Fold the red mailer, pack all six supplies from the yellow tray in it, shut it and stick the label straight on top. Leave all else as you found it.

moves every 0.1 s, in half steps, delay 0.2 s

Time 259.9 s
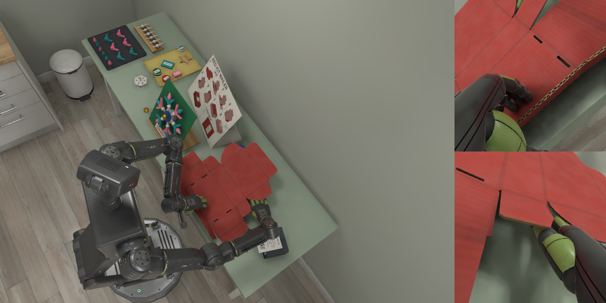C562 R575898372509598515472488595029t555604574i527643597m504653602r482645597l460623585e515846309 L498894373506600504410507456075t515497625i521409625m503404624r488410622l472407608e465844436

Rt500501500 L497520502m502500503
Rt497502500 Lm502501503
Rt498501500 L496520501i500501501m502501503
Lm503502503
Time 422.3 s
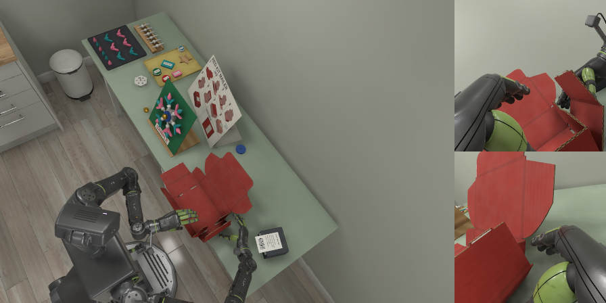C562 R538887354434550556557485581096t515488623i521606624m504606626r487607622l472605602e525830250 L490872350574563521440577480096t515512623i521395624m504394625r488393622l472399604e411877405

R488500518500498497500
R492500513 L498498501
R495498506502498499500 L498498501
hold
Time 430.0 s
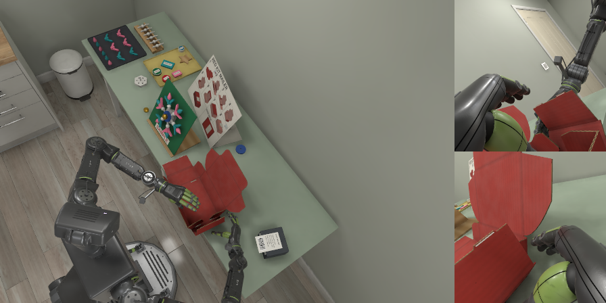C562 R529885355435550558563491577096t515488623i521606624m504606626r487607622l472605602e524828247 L489864367567563461445577531096t515512623i521395624m504394625r488393622l472399604e378848429

L505500531500532500500e524524493
L506498533500530500500e531516495
L505502531497530500500
L505502531499530498500
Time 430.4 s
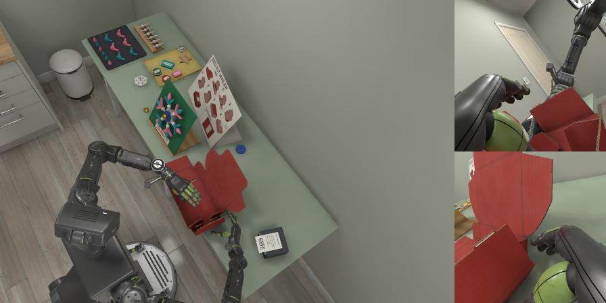C562 R529885355435550558563491577096t515488623i521606624m504606626r487607622l472605602e524828247 L490864374556563446454578543096t515512623i521395624m504394625r488393622l472399604e380854427

L506500530500530500500
L508498529500530500500
L505500524500526500500
L502500516500518500500
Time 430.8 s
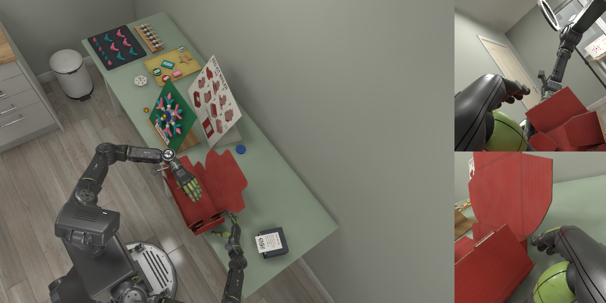C562 R529885355435550558563491577096t515488623i521606624m504606626r487607622l472605602e524828247 L491865381543562434465579551096t515512623i521395624m504394625r488393622l472399604e389855426

L500498507
L498498501500502500500
hold
hold
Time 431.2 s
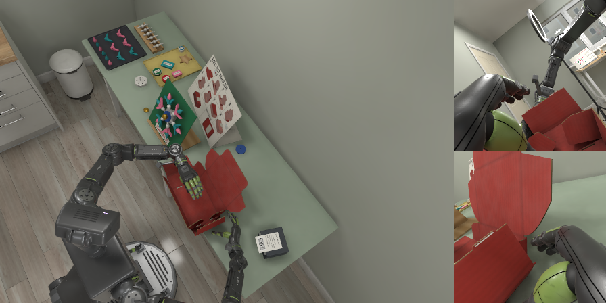C562 R529885355435550558563491577096t515488623i521606624m504606626r487607622l472605602e524828247 L492865384536561430471579554096t515512623i521395624m504394625r488393622l472399604e396855426

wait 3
L499498498
hold
hold
L499498498
hold
Lt500501500i500498499
Lt500506497i500491496m500495497r500498499
Lt500515492i500483490m500488493r500492495l499492495
Lt502520487i500478485m500482488r500488492l499487491
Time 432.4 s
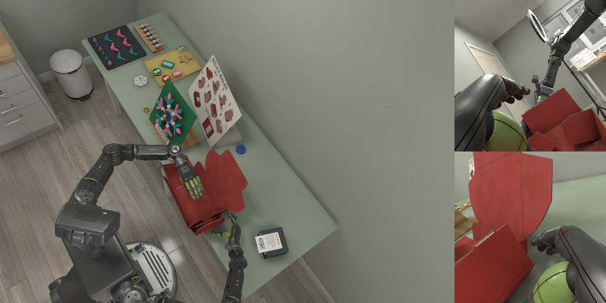C562 R529885355435550558563491577096t515488623i521606624m504606626r487607622l472605602e524828247 L492865384536561430471579554096t515512623i521395624m504394625r488393622l472399604e397855426

Lt500517487i500481485m500482487r500480485l498481485
Lt499510491m500487490l497482484
Lr500490492l498488488
Lt497501499r500496497l499494493
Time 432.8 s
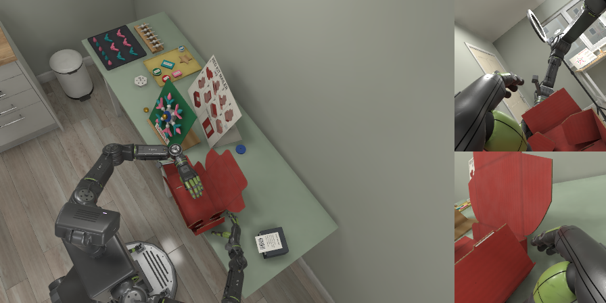C562 R529885355435550558563491577096t515488623i521606624m504606626r487607622l472605602e524828247 L492865384536561430471579554096t516532611i521375612m504376614r488380613l472387596e397855426

Lt500501499
L499504496500504500500
L504512488496508501500
L508520480492514503500
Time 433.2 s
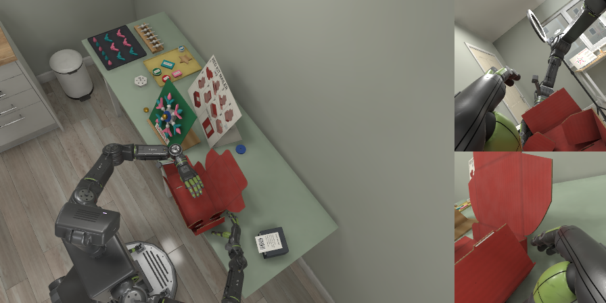C562 R529885355435550558563491577096t515488623i521606624m504606626r487607622l472605602e524828247 L492865384536561430471579554096t513536607i521370607m504370609r488369605l469375583e397855426

L512528472491518504500t501500500
L512530469491522504500
L511532470491522504500
L508530477492516503500
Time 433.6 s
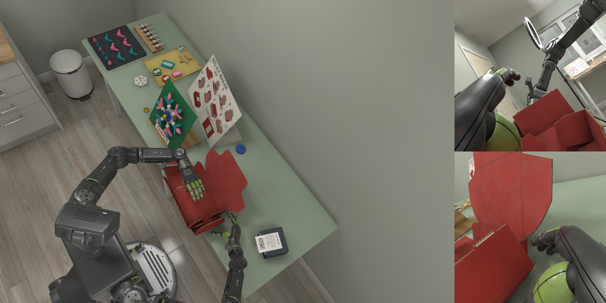C562 R529885355435550558563491577096t515488623i521606624m504606626r487607622l472605602e524828247 L493869380528558424475581553096t515537606i521370607m504370609r488369605l469375583e403858423

L502526486494510502500
R497496500 L498520494
L499516498
L499516498
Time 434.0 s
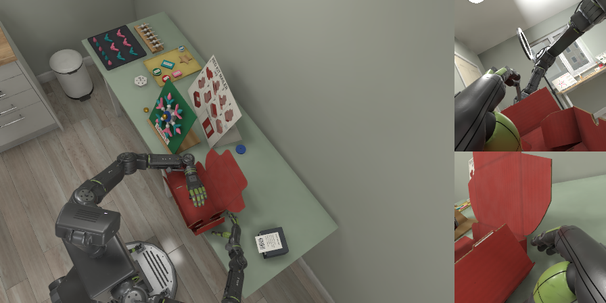C562 R529885355435550558563491577096t515488623i521606624m504606626r487607622l472605602e524828247 L495876375517554417479584550096t515536606i521370607m504370609r488369605l469375583e413861417

L499516498
L500514500
L500512500
L499514498
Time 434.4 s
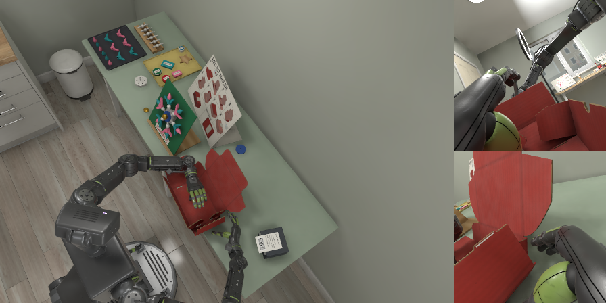C562 R529885355435550558563491577096t515488623i521606624m504606626r487607622l472605602e524828247 L495880374516553417480584550096t516536606i521370607m504370609r488369605l469375583e414863416

Lt498501499
hold
Lt497503498
hold
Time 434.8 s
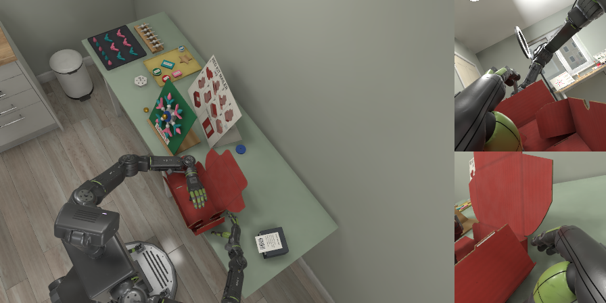C562 R529885355435550558563491577096t515488623i521606624m504606626r487607622l472605602e524828247 L495880375516555418479583552096t517535607i521370607m504370609r488369605l469375583e415862416

R500500503 Lt496504498
R499502508502498499500 Lt496504497
R498504514506498498500 Lt494504497
R497506520510498497500
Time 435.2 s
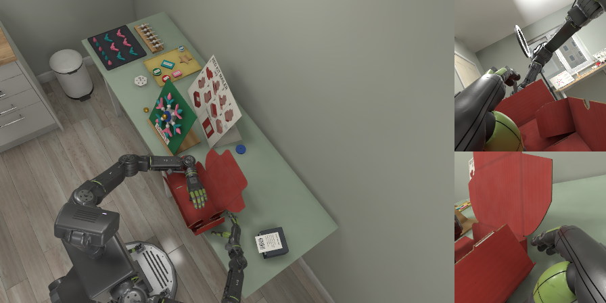C562 R529886356435550558563491578096t515488623i521606624m504606626r487607622l472605602e524828247 L495880375516555418479583552096t517535608i521370607m504370609r488369605l469375583e415862416

R496508522510498497500 Lt493505496
R495506523508496497500 Lt494505496
R492502520i500499500r500499500l500499500 Lt494505495
R491500519503498498500 Lt497506495
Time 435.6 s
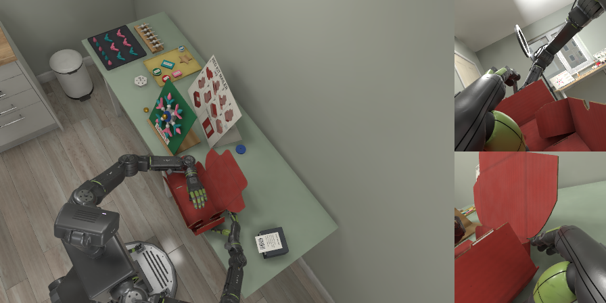C562 R529887360435547560561485578096t515488623i521606624m504606626r487607622l472605602e524833250 L495880374516555418479583552096t516535608i521370607m504370609r488369605l469375583e414862416

R492498516505498497500 Lt494505494
R491498511i501501500 Lt497505493
Lt497505493
R495498503 Lt497506494
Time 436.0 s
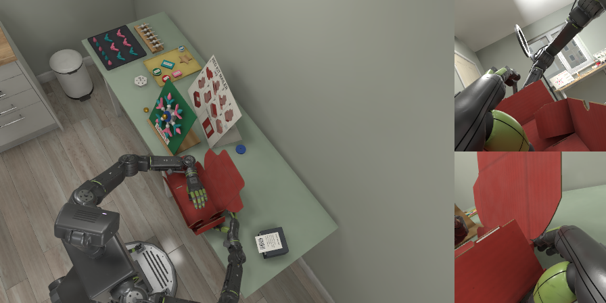C562 R528887363435547560559481579096t515488623i520604624m504606626r487606622l472604602e524836253 L496880374516556418479583552096t516536608i521370607m504370609r488369605l469375583e414862416

Rt500501500i501500500 Lt497506494
hold
Lt497506494
Rt501504502i501498501m500497500r500497500l500500501
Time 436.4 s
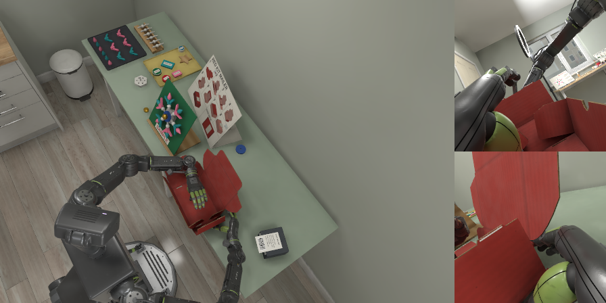C562 R527887364435547560559481579096t515488623i521605624m504606626r487606622l472604602e524836253 L496880374516555418479583552096t515536606i521370607m504370609r488369605l469375583e415862416

R496496501500498497500i501497501 Lt497506494
R491496501500496497500t501509502i500492502m500496500r500495500l500497502
R488496501t500507501i500494501m500496500r500495500 Lt497507494
R486494500497500502500t500511500i500494500m500489499r500489500l500493504
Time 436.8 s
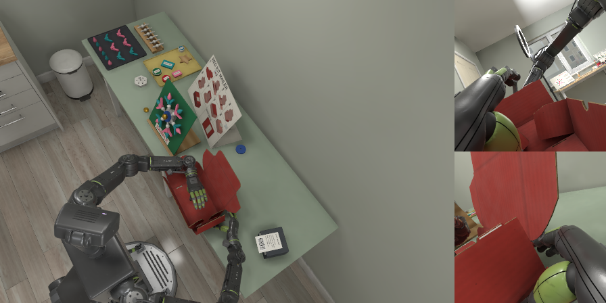C562 R527887364435547560558480579096t515491624i521602625m504603626r487603622l472604603e524836253 L495880374516555418479583552096t515536606i521370607m504370609r488369605l469375583e414862416

R486492500493504505500t500505502i500499501m500499500r500496500l500496502 Lt497507494
R484492502493508507500t501519502i499491502m500498500 Lt497507493
R485492503491512509500t502533500i499482502m500496501
R485494503491512509500t503536499i499480502m500492501
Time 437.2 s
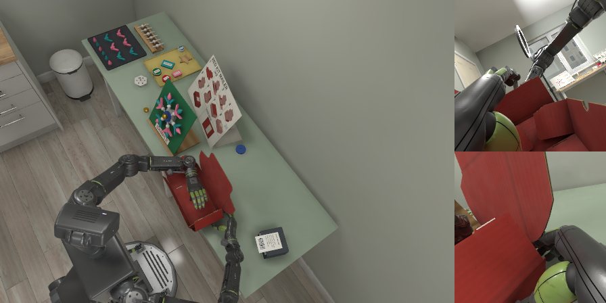C562 R524886364435547559560484579083t513500626i521599626m504597625r487595622l472597606e525835252 L496880374516555418479583552096t515536605i521370607m504370609r488369605l469375583e414862416

R488494501492510506500t503528496i500487499m500493500r500499500l500498501 Lt497507493
R490496503495506503500t504521495i500489498m500495499r500498500l500497501
Rt506524491i500474494m500484498r500494500l500494502
R492498503501502502500t506522489i500472493m500479497r500483500l500484503
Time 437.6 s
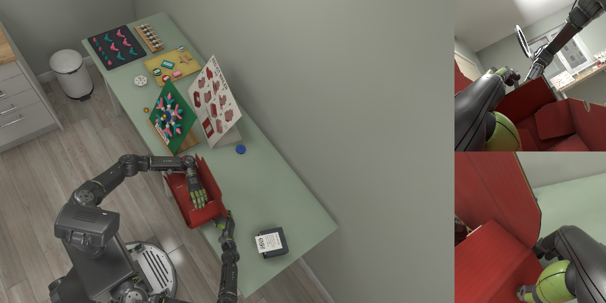C562 R522885364437547561566492575045t512528626i520585629m504590626r487596622l472597606e525832250 L496880374516555418479583552096t515537605i521370607m504370609r488369605l469375583e414862416

Rt505510494i500479495m500486498r500478500l500480502
Rt504501499i500484497m500492500r500479500l500480501 L497512500496502498500
Rt504494502i500490499m500497501r500487500l500488500 L497512500499502498500t497499501i500502502m500501501r500502501l501501502
Rt503493503i500493500m500499501 L497514500502502499500t498495504i500504502m500502501
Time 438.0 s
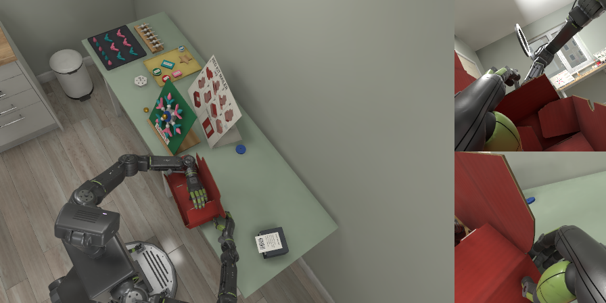C562 R523885363437547562567493574022t512537620i521575625m504572624r487576622l472577609e524833249 L495880374516556419478582552096t517537605i521370607m504370609r488369605l469375583e414862416

Rt503492502 L497516500504502499500t498494505i500504502m500503501r500506505l501504505
R489498505t503492502i500497499m500501500 L497516500509502499500t498495505i500503502
Rt503494501m500501500 L497516500510504500500t498497503i500501501r500504504l501504504
Rt503496501m500501500 L496516501507504500500t497498502l501502502
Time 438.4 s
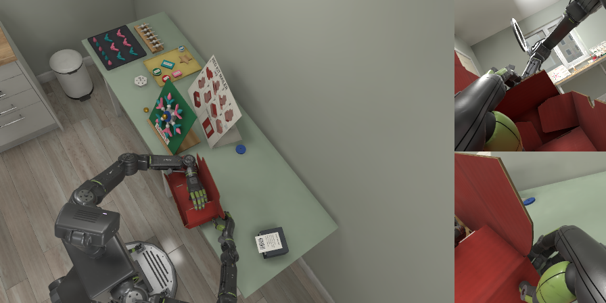C562 R523885364437547562567493573026t512530623i521572626m504571625r487566622l472569609e524833249 L495882375514561422477579557096t518533608i521374609m504372610r488373608l470378587e414861417

Rt502497501i500498500 L495516503504502499500m500500501r500501501l501500500
Rm500501500 L493516505502502499500m500501501r500501501l500499499
Rt502498500 L495516503500502500500t496502499i500501501r500502501
Lt497502499i500502501m500502501l500501501
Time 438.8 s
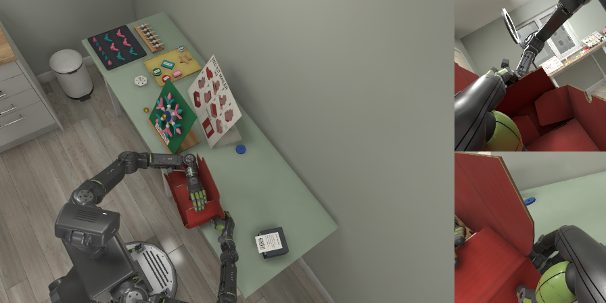C562 R522885364437547562568493573033t514525624i520573625m504572625r487566622l472569609e524833249 L495883376513567427477574563096t519527613i521375610m504372610r488376611l471379588e414859418

Ll500501501
L496514501496500498500i500501501m500501501r500501501l500501501
Ri501498500 Ll500501501
Ll500501501
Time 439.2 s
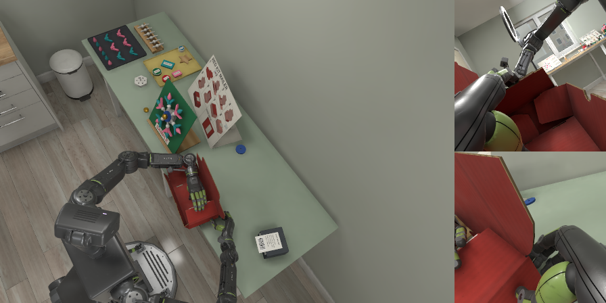C562 R522885364437547562568493573034t514523624i520573625m504572625r487566622l472569609e524833249 L495883376512568428476573564096t519525614i521376611m504374611r488378612l471380590e414858418

Rt501499501 Lm500501501l500501501
Lt496503498l500501501
hold
L496514498499502498500i500501500
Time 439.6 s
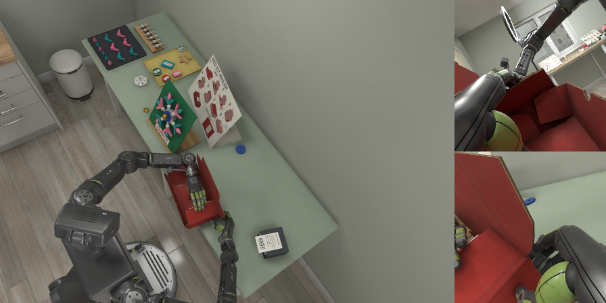C562 R522885364437547562568493573035t514523624i521573626m504572625r487566622l472569609e524833249 L495883377513568427476573564096t519524615i521376612m504375612r488379612l472382592e414858419

L494516499503502500500
L494518502506502501500
L496520505508502501500i500500501
L496520505507502503500t497506497
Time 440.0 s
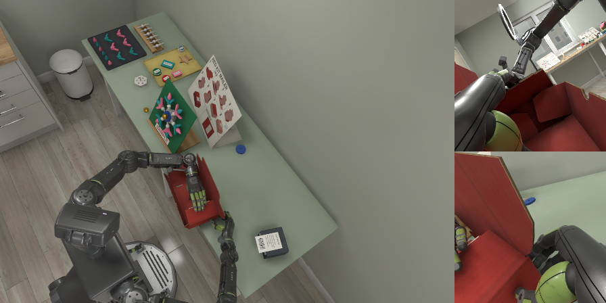C562 R522885364437547562568493573035t514522624i521573626m504572625r487566622l472569609e524833249 L494884377512570429476571566096t518522616i521378612m504375612r488379612l472383592e414858419

L495520503504500502500
Lt496508496r500501501l500501501
L496518501500502500500i500501500m500501501
L496518501t497508496i500502501r500502501
